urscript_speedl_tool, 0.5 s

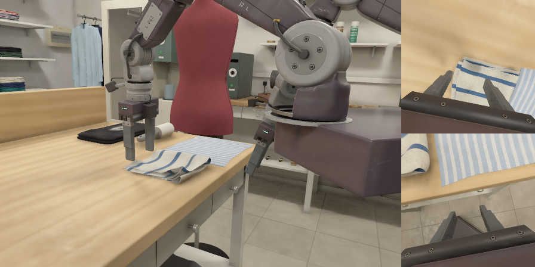R 166 291 848, -28 95 15, 43 -2 90, 55. L -157 239 798, 0 100 7, 45 -7 89, 74. Camera 1154, 1 22 97, 100 -4 0

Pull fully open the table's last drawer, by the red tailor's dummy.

speedl(in_tool([0.020, 0.050, 0.129, 0.11, 0.59, 0.05]), a=5) # right
rq_move(127) # right
speedl(in_tool([0.000, 0.000, 0.000, 0.00, 0.00, 0.00]), a=5) # left
rq_move(84) # left
